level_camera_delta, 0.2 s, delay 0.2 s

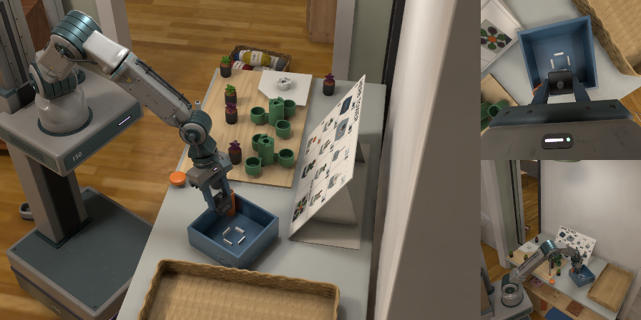R -94 1272 1184, 21 96 -20, -70 1 -71, 43. Camera 1399, -2 69 72, 100 3 0

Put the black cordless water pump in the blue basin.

R535553473500490499492
